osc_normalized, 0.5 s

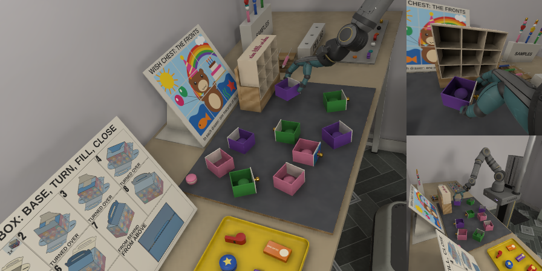R 528 -16 70, 39 47 -79, 77 -64 0, 48, tips 13 10 104, 18 70 105, 4 70 105. Base. Camera 311 948 677, 41 -68 -61, -91 -38 -19

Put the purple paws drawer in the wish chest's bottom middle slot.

[-0.003, -0.029, 0.018, -0.006, -0.003, -0.510, 0.20, -0.001, -0.008, 0.000, 0.000, 0.000, 0.000, 0.000, 0.000, 0.000, 0.000, 0.000, 0.000]
